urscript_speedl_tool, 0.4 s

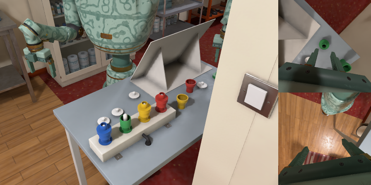R -453 591 960, 0 100 0, 94 0 -35, 110. L 401 575 1038, 0 100 0, 93 0 -38, 41. Base. Camera 675, 0 60 80, 100 1 0

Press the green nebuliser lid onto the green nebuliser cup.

speedl(in_tool([0.000, 0.000, 0.000, 0.00, 0.00, 0.00]), a=5) # right
rq_move(0) # right
speedl(in_tool([-0.002, -0.004, 0.026, 0.00, 0.00, 0.00]), a=5) # left
rq_move(161) # left
set_base([0.000, 0.000, 0.000])
